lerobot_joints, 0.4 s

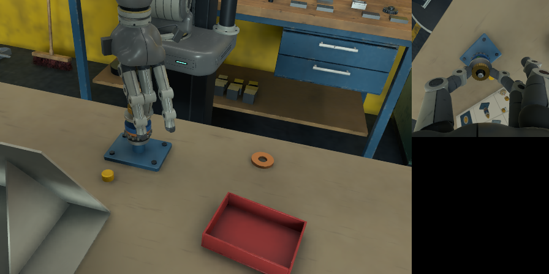R joints -8 14 9 107 -21 70 -50, 528 141 134, 0 1 -100, 65 76 1, 35, tips 0 -30 175, 30 95 176, 0 29 177, -30 96 176. Torso joints 705. Camera 1144 482 565, -77 -23 -59, -34 94 8
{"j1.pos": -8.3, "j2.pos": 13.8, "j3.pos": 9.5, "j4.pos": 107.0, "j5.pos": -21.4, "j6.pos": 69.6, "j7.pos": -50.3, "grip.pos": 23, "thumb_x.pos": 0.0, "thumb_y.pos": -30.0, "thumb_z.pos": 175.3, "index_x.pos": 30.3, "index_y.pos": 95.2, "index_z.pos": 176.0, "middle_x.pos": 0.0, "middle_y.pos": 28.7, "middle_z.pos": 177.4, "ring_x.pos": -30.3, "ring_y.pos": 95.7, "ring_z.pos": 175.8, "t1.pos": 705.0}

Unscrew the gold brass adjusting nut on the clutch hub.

{"j1.pos": -3.0, "j2.pos": 14.3, "j3.pos": 15.5, "j4.pos": 106.9, "j5.pos": -23.5, "j6.pos": 69.5, "j7.pos": -95.3, "grip.pos": 13, "thumb_x.pos": 0.0, "thumb_y.pos": -12.0, "thumb_z.pos": 169.4, "index_x.pos": 30.3, "index_y.pos": 95.0, "index_z.pos": 176.1, "middle_x.pos": 0.0, "middle_y.pos": 1.5, "middle_z.pos": 167.3, "ring_x.pos": -30.3, "ring_y.pos": 94.4, "ring_z.pos": 176.6, "t1.pos": 704.9}
